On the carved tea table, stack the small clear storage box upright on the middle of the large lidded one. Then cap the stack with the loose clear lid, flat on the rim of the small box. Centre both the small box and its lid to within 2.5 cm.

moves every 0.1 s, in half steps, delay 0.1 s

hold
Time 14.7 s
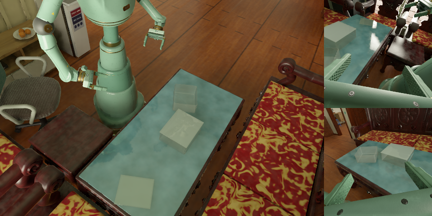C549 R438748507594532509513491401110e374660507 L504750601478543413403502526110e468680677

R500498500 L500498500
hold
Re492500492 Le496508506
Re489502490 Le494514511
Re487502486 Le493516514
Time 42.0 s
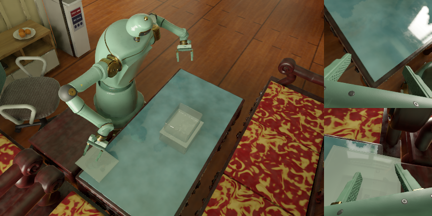C549 R416822422456564437410464526064e396731466 L574808642514571431402500480110e502757710

R473494522494480531494
R474496521495480529500
R477494517495478529494
R480496517494478528500
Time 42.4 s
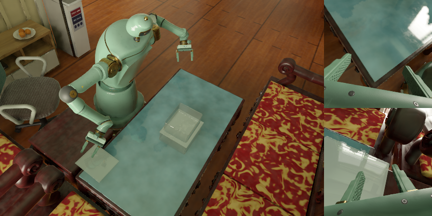C549 R411821427454551428417445514052e397733466 L574808642514571431402500480110e502757710

R481498518492478527500
R482498517491476526500
R484498515489474524500
R485500514489472524500
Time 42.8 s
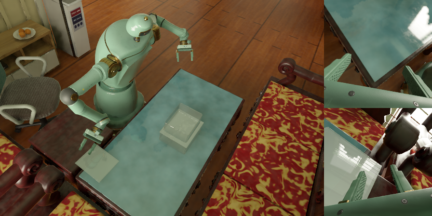C549 R407821430460537417428431504052e397737465 L574808642514571431402500480110e502757710

R486502512489472522503
R488502513490472520500
R490502513488472519495
R490502513487472518500
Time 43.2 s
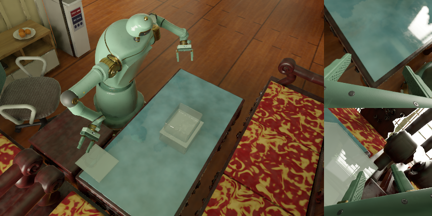C549 R405821433474525407440420496052e396742466 L574808642514571431402500480110e502757710

R492504511487470518500
R493504512488470516500
R495504514488470516500
R494506511488470516500
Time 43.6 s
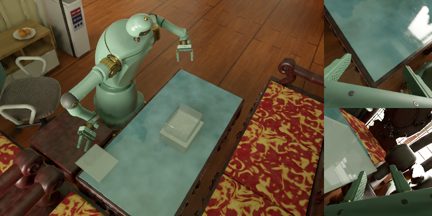C549 R404822436493514401452413491050e395747467 L574808642514571431402500480110e502757710

R494506511488470516500
R496508512488470516500
R496508512488470519500
R498510509488470519500
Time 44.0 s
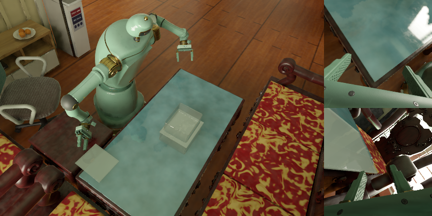C549 R403824438515505401466407490050e393753469 L574808642514571431402500480110e502757710

R498512509488472519500
R502516507487472520500
R505518504489474522500
R507522498487476523500
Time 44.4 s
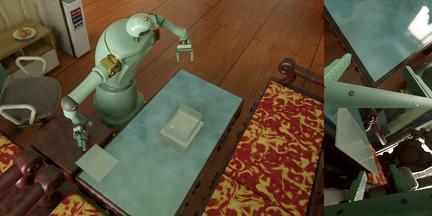C549 R403827439535500406482402493050e392758471 L574808642514571431402500480110e502757710

R510526493487476523500
R517524480490480520500
R521520469492484517500
R526514459497490510500
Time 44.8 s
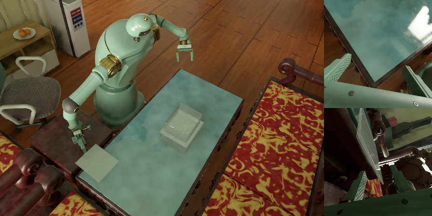C549 R408833434550499413499400500050e392763472 L574808642514571431402500480110e502757710

R523508460
R515502474
hold
hold
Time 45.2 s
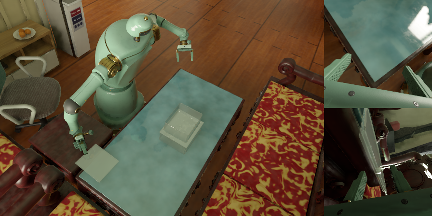C549 R410834430550500414500400500050e394763471 L574808642514571431402500480110e502757710

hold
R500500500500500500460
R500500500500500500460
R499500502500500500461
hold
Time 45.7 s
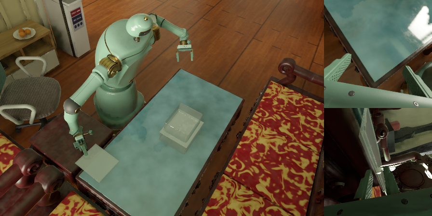C549 R410834430550500414500400500010e394763471 L574808642514571431402500480110e502757710

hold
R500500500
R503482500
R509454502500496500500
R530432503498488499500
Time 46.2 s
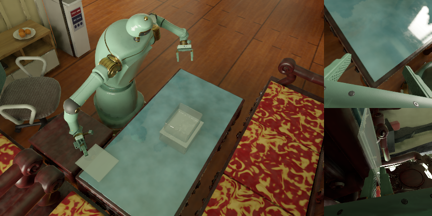C549 R411831430550500414500400499009e393758470 L574808642514571431402500480110e502757710

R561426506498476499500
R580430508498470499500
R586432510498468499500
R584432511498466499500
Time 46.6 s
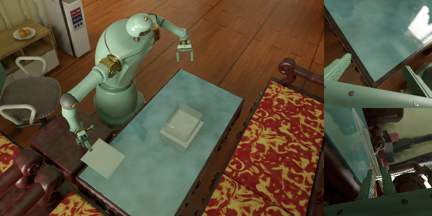C549 R424816431564500423500400499019e394743467 L574808642514571431402500480110e502757710

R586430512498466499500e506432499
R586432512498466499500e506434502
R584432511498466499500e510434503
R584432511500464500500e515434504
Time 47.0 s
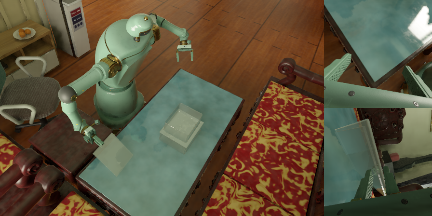C549 R443802434581500441499400500024e396728467 L574808642514571431402500480110e502757710

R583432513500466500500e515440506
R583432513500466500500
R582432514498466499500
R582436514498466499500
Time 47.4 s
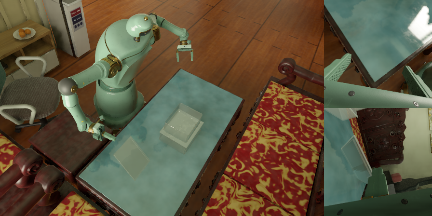C549 R461788437593500462500400499000e400716468 L574808642514571431402500480110e502757710

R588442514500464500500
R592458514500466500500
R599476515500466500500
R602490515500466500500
